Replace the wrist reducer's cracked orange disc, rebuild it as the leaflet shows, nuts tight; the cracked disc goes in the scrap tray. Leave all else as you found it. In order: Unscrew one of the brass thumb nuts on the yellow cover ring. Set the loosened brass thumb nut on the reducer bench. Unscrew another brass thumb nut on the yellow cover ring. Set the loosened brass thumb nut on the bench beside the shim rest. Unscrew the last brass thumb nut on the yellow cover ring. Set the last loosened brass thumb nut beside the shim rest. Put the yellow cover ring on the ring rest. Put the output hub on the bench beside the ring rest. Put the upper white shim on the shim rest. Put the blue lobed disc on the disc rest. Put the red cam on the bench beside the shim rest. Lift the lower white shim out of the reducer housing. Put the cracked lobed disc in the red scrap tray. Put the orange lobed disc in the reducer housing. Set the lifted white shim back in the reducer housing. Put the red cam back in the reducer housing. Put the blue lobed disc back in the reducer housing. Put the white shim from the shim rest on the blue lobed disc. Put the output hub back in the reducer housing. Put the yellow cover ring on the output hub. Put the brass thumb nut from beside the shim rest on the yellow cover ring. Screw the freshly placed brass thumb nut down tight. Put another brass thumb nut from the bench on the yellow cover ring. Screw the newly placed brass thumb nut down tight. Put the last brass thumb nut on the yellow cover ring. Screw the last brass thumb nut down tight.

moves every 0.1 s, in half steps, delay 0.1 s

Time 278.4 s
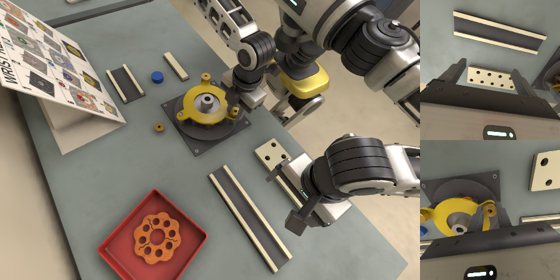C562 R525621337500600499547500412028e485549395 L548609273500600500445500584099e619564276

R502500502500610498500
R502500502500608498500
R502500502500596500500
R502500502500574500512
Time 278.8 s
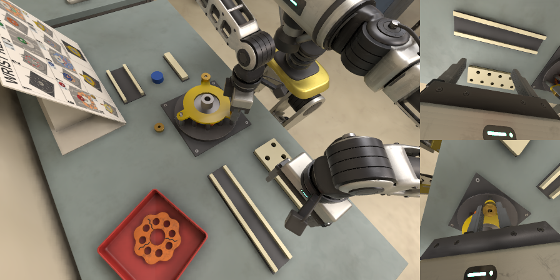C562 R525621337500600500467500405028e487545394 L548609273500600500445500584099e619564276

R502500502500512500500
R502500500500450500500
R498500500500412500500
R498500500500396500500
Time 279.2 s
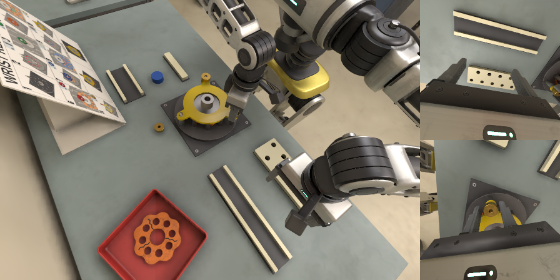C562 R525621337500600500473500404040e486546395 L548609273500600500445500584099e619564276

R500500500500392500500
R500500500500392500500
R500500498500392500500
R500500500500392500500
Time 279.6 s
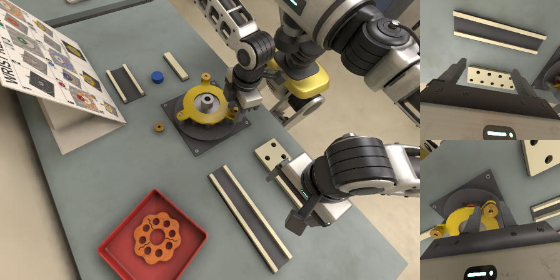C562 R525621337500600500552500415040e485550395 L548609273500600500445500584099e619564276

R500502500500390500500
R500500500500390500500
R500500500500392500500
R500500500500392500500
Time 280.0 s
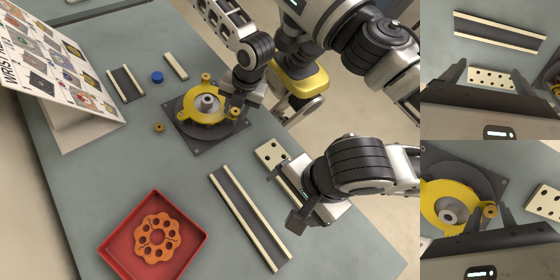C562 R525621337500600500598500482040e484553395 L548609273500600500445500584099e619564276

R500500500500392500500
R500500500500392500500
R500500500500390500500
R500500500500390500500
